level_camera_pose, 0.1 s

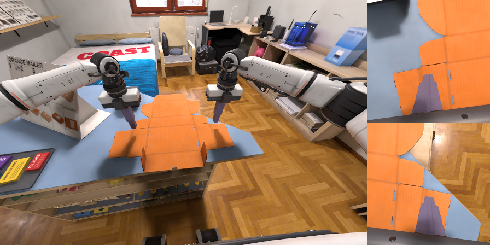R 149 412 420, -3 100 -1, 99 4 10, 0. L -223 410 380, 4 100 -1, 99 -4 10, 0. Base. Head -6 46. Camera 465, 0 72 69, 100 0 0
R537603355497600499599504510000 L444603345504600499599496510000 B500500500 E500500

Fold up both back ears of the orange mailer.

R538606364500600500599500510000 L441605353500600500599500510000
